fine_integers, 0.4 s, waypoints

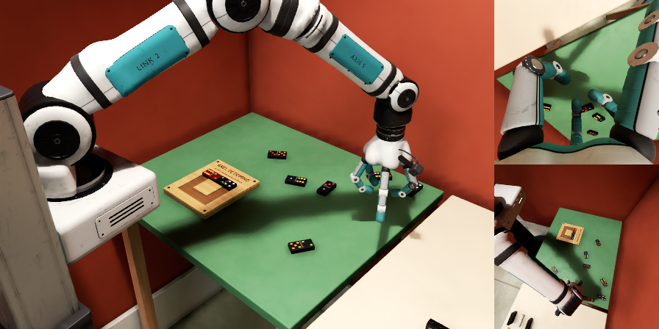R 613 -343 862, 0 1 -100, -11 99 1, 39, tips 0 -28 132, 113 -36 129, 16 22 133, -17 23 133, -113 -36 129. Base. Camera -294 -705 1535, 65 55 -53, 63 -78 -3
61314,-34278,86191,1692,-31370,-108,3933,0,-2762,13232,11292,-3628,12921,1611,2211,13281,-1662,2255,13257,-11284,-3638,12894,0,0,0

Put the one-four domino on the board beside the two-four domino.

61763,-36816,86180,-1954,-31419,16,3915,0,-2785,13276,11210,-3614,12980,1623,2217,13275,-1662,2269,13251,-11293,-3634,12886,1,0,0
